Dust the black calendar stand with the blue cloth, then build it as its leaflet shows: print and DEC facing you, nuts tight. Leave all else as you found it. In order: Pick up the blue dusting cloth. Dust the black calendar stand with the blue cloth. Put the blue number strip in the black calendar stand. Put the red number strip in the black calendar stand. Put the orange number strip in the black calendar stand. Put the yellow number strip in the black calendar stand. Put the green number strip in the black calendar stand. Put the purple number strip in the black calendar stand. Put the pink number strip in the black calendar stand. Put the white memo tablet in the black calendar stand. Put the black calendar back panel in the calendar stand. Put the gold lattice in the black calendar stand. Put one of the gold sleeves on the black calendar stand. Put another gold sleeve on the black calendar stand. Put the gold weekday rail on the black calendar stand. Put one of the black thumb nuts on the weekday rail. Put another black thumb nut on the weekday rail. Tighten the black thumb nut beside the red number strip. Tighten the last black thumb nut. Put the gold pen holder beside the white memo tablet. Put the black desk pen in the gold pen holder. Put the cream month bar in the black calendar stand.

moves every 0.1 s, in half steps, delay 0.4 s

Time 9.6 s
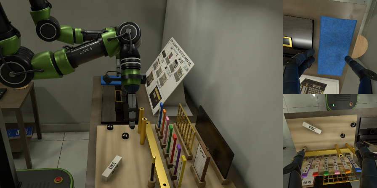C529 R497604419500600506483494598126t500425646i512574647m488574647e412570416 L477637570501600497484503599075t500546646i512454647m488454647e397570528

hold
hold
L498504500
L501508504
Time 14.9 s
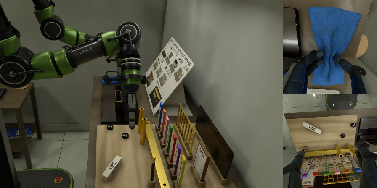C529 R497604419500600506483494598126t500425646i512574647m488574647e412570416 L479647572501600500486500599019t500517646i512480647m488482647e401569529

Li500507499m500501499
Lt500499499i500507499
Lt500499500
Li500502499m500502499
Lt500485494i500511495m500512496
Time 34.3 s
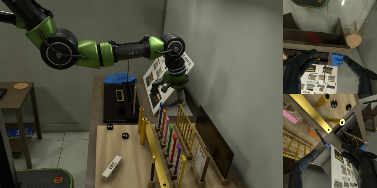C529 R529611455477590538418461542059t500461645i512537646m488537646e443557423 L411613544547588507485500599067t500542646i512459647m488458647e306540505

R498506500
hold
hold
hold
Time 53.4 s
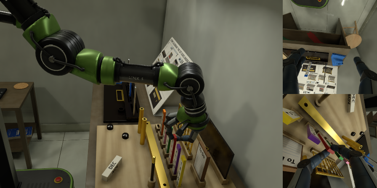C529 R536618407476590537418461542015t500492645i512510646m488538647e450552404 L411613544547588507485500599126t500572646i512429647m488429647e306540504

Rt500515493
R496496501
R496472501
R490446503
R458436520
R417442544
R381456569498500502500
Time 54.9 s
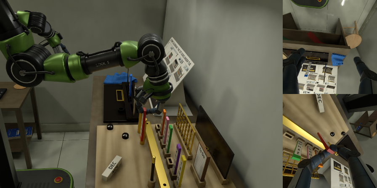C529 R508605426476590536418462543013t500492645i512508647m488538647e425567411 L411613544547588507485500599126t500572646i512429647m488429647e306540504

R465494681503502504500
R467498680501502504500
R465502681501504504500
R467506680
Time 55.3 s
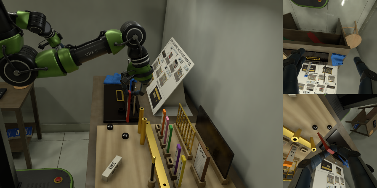C529 R495602454476590536419461543013t500493645i512508647m488538647e415570418 L411613544547588507485500599126t500572646i512429647m488429647e306540504

R471508680502502502500
R481510680
R489510681
R501512682502500498500
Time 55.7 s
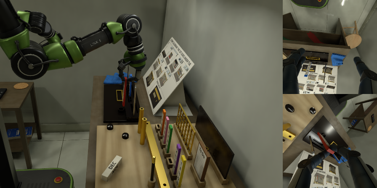C529 R491602479475590536420460544013t500493645i512508647m488538647e418568425 L411613545547588507485500599126t500572646i512429647m488429647e306540504

R509512680501498496500
R519512677503498494500
R521514667503498494500
R518524631503498494500
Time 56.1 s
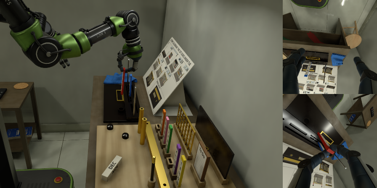C529 R488604508474590537421459545013t500493645i512508647m488538647e423563438 L411613545547588507485500599126t500572646i512429647m488429647e306540504

R515532589
R508528545t500502499i500495497
Rt500503498i500492494
Rt500504497
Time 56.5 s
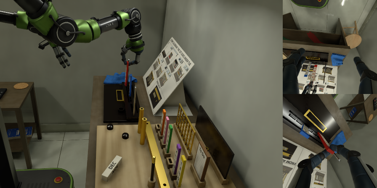C529 R491607536476590537419461544013t500493645i512508647m488538647e432551456 L411613545547588507485500599126t500572646i512429647m488429647e306540504

Rt500507496i500488493
Rt500509496i500485492
Rt500511496i500482491
hold
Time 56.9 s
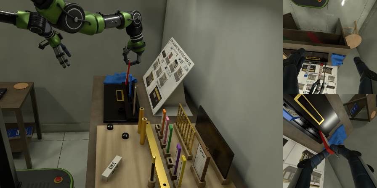C529 R492611544477590537418461543015t500491645i512508646m488538647e436542465 L411613545547588507485501599126t500572646i512429647m488429647e306540504

hold
R499498496
R499498494
hold
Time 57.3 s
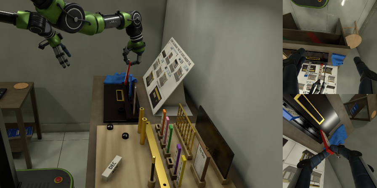C529 R492611544477590537418462543014t500492644i512508645m488538647e436542465 L411613545547588507485501599126t500572646i512429647m488429647e306540504

hold
hold
R496496499503502490500
R494496499503504479500
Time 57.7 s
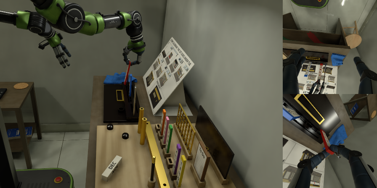C529 R493611544477590537418462543013t500492645i512508645m488538647e436542465 L411613545547588507485501599126t500572646i512429647m488429647e306540504

R492496497504504473500
R492494499504504471500
R494494499503504479500
R496496499t500503499i500493499
Rt500504498i500490498
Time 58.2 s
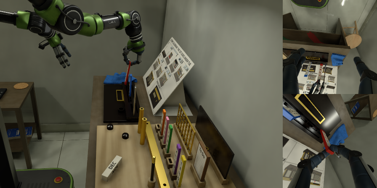C529 R493611544481591538417465543013t500492645i512508645m488538647e434544464 L411613545547588507485501599126t500572646i512429647m488429647e306540504

R498498498500500498500t500506498i500487497
Rt500508496i500484494
Rt500511495i500481491
R500498498t500514494i500480489
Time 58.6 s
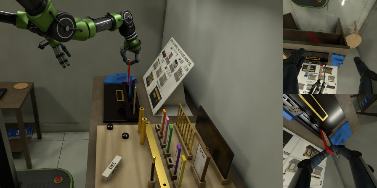C529 R492610544494592540414474545014t500492645i512509646m488538647e429550461 L411613545547588507485501599126t500572646i512429647m488429647e306540504

R500504500499494504500
R502508500497488508500
R502510500497488508500t500503499i500497497
R500510500t500505497i500495495
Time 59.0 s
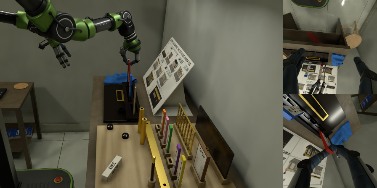C529 R492610544494592540414475545014t500491645i512507647m488538647e429550461 L411613545547588507485501599126t500572646i512429647m488429647e306540504

R500506498t500507496
R498504498t500509495i500490494
R497504496t500510495i500486492
R497504496t500511495i500481491
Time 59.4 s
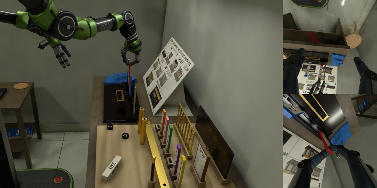C529 R492612545489592538413473541014t500491645i512507646m488538647e431548462 L411613545547588507485501599126t500572646i512429647m488429647e306540504

R500506498
R500506498
R500508498
R497510496
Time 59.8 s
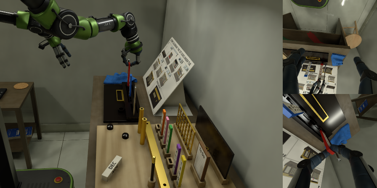C529 R492613545488592538413472540013t500493644i512509645m488538647e431547463 L411613545547588507485501599126t500572646i512429647m488429647e306540504

R497512496
R498512498
R498512498
R498512498
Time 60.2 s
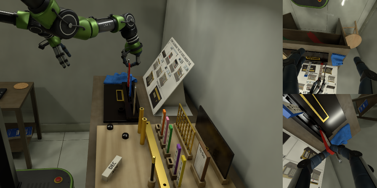C529 R492614545488592538413472540013t500493644i512509645m488538647e431547463 L411613545547588507485501599126t500572646i512429647m488429647e306540504

R497514496
R500512498t500501500i500494499
Rt500502501i500490498
Ri500486497
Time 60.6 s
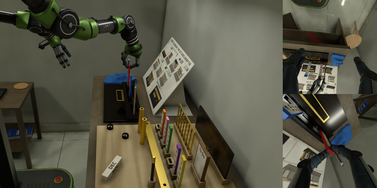C529 R492616545488592538413472540013t500493644i512509645m488538647e432547463 L411613545547588507485501599126t500572646i512429647m488429647e306540504

R497498496t500505500i500484496
Rt500508498i500482493
Rt500511495i500482490
hold
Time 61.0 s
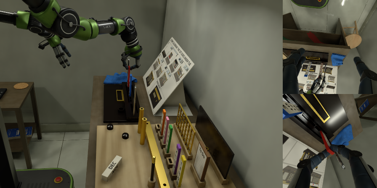C529 R492618545488592538413472540014t500492645i512509646m488538647e432546463 L411613545547588507485501599126t500572646i512429647m488429647e306540504

hold
Rt500506495i500499496
Rt500504497i500499498
Rt500500501i500499500
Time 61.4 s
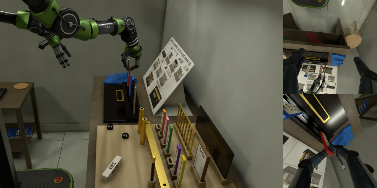C529 R492618545488592538413472540014t500490647i512505647m488538647e432546463 L411613545547588507485501599126t500572646i512429647m488429647e306540504

Rt500497502i500498501m500502500
Rt500496501i500500501m500503500
Rt500496500i500502500m500505500
Rt500490499i500509499m500507500
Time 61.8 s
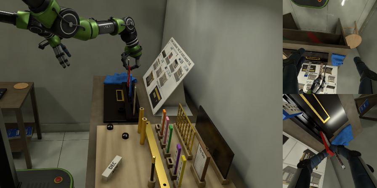C529 R492618545488592538413472540015t500491645i512509646m488538647e432546463 L411613545547588507485501599126t500572646i512429647m488429647e306540504

R497484496t500478499i500523499m500515500
R499458496t500475499i500527500m500519500
R504428483t500482499m500513500
R514406456m500505500
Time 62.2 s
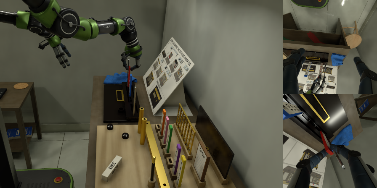C529 R492618545488592538413472540020t500487646i512509647m488541647e432546463 L411613545547588507485501599126t500572646i512429647m488429647e306540504

R527404417498500502500m500497500
R540422381m500495500
R550448356499500504500m500493500
R556474341499500504500m500493500
